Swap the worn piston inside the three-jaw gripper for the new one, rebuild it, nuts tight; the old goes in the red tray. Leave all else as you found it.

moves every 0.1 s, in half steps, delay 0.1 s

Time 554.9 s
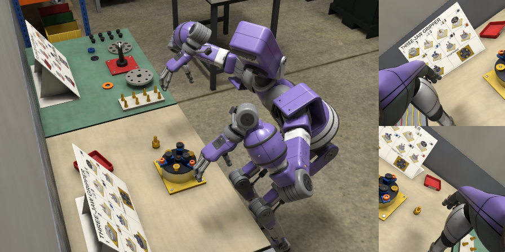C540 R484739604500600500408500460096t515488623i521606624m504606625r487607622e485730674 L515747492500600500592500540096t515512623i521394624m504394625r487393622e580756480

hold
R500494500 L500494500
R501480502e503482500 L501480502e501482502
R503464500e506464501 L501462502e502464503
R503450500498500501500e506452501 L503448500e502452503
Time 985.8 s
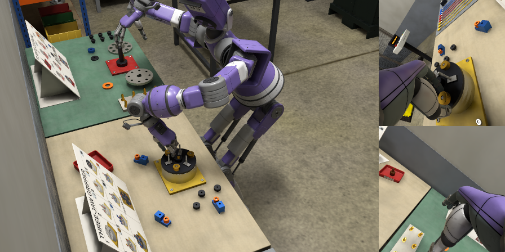C540 R434719659500600500410500457096t515488623i521606624m504606625r487607622e435710730 L474779548516597518425500566019t515477624i515429625m507457574r490460566e517710548

L498498501500506500500t500496500i500504500
L497498500500506500500t500496500i500505500
L500500500500508500500t500496500i500505500
L500500500500514500500t500501500i500501500
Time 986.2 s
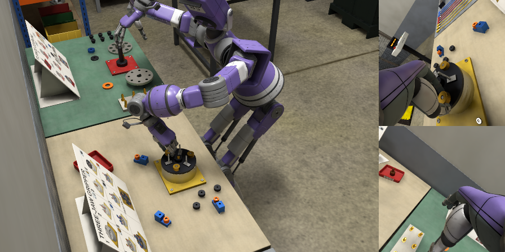C540 R434719659500600500410500457096t515488623i521606624m504606625r487607622e435710730 L474779548517597518427500569014t515473624i515433625m507457574r490460566e517710548

L500500500500526500500t501492498i502510497m500500499r500500499
L498502501500560500500t501482495i503518494m500500497r500500497
L498502504500594500500t502476492i504523492e535480490
L499500506500612500500m500500497r500500497
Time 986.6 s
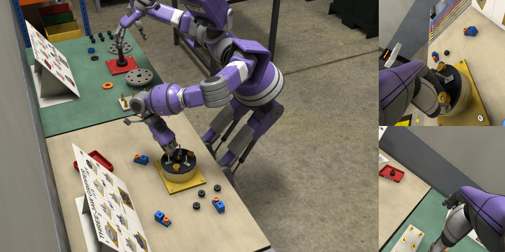C540 R434719659500600500410500457096t515488623i521606624m504606625r487607622e435710730 L474779548520597514444500583011t515472624i515435625m507456573r490460565e519709547

L499500506500614500500t502477492i504523492m500500497r500500497
L501500504500618500500m500500497
L502500506503614500500m500500497r500500497e606534470
L502502506503616500500e621558473
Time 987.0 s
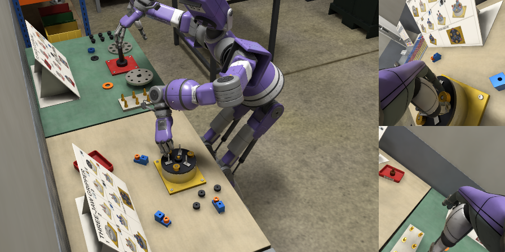C540 R434719659500600500410500457096t515488623i521606624m504606625r487607622e435710730 L474779549524597494522500598010t516471624i516436625m507456569r490460561e531707543

L502502503501614502500m500500497r500499497
L504500502500618500500
L504500502500614500500m500500497r500499498
L506502501501602502500
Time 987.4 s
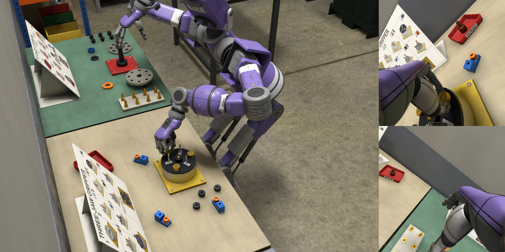C540 R434719659500600500410500457096t515488623i521606624m504606625r487607622e435710730 L474779549513597479587499549010t516471624i516435625m507456565r490459558e557718540

L506502501503592500500
L504502499502588499500t502477492m500499499r500499499
L504502499500586500500
L504502499500584500500
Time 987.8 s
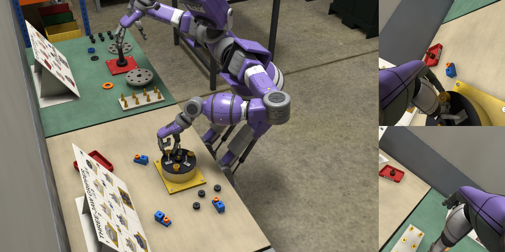C540 R434719659500600500410500457096t515488623i521606624m504606625r487607622e435710730 L474779549497597476599499483010t516471624i516435625m507456563r490458556e572724543

L503502498500584500500
L503502498502588499500
L503502498502592499500
L502502496500600500500
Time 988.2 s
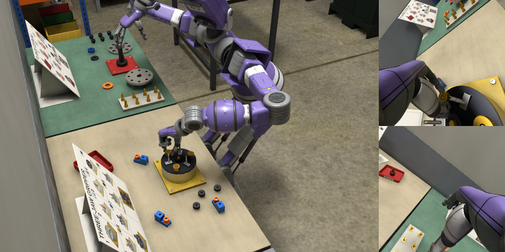C540 R434719659500600500410500457096t515488623i521606624m504606625r487607622e435710730 L474779549483597482572499430011t516471624i516435625m507455563r490458556e570724542

L502502496500610500500
L501502494500616500500e393482487
L499502496499618498500
L499502496499616498500e380484503
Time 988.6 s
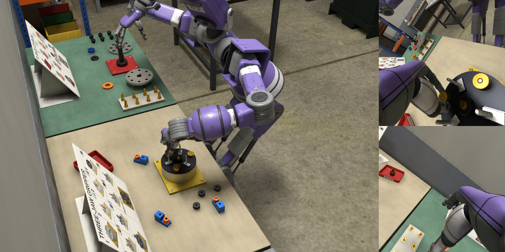C540 R434719659500600500410500457096t515488623i521606624m504606625r487607622e435710730 L474779548475597499504500400011t516471624i516435625m507455563r490458556e554721540

L498502497499608498500
L498500497498568497500
hold
hold
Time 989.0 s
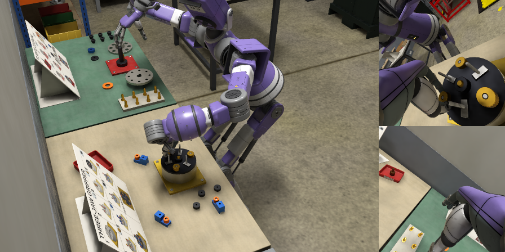C540 R434719659500600500410500457096t515488623i521606624m504606625r487607622e435710730 L474779548480597516440500420011t517471624i516435625m507455563r490458556e534719541

L500502500
Lt501484495i502516495
L500500500500498500500t500495499i500505499
L501498502500492500500t500501500i500499500
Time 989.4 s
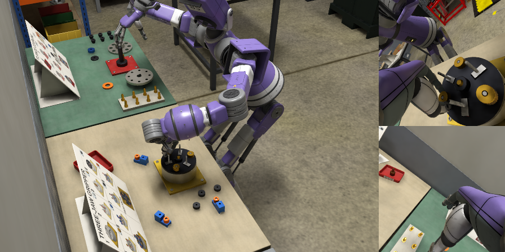C540 R434719659500600500410500457096t515488623i521606624m504606625r487607622e435710730 L474779548481597515439500421011t517471624i516435625m507455563r490458556e534719541

L501496502500480500500t500501500i500499500
L500494500500464500500t500501500i500498500
L501494502500436500500t500501500i500498500e562500492
Re499502498 L502496503498408501500t500504500i500496500m500501502r500501502
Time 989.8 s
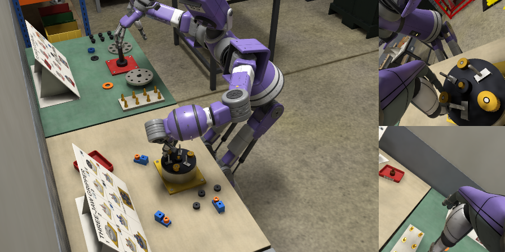C540 R434719659500600500410500457096t515488623i521606624m504606625r487607622e435710730 L474779548479597512450500413014t516473624i516433626m507455563r490458556e537719540

L502496503500392500500t499504500m500501506r500501505
L502500503501390502500i499498500m500502507r500501506
L499498506501390502500m500501507r500501506
L498500507501394502500m499500505r500501505
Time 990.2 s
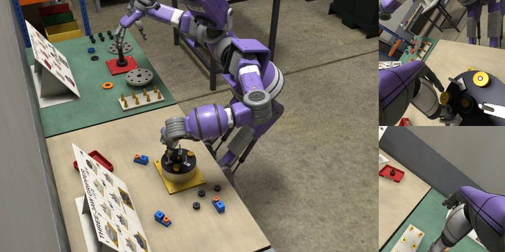C540 R434719659500600500410500457096t515488623i521606624m504606625r487607622e435710730 L474778548477597495518499402019t516477624i516429626m507457568r490459560e557721540

L497498505501398502500m499499504
L497498502500408503500r500500502
L497500502498414501500
L497502502498416501500r500500501
